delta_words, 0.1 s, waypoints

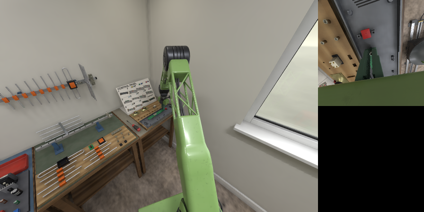R 46 677 930, 0 100 0, 71 0 -70, 8. Base. Camera 701, 0 56 83, 100 0 0

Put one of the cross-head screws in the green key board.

R up 1 tipaway 0 close 8 B500500500
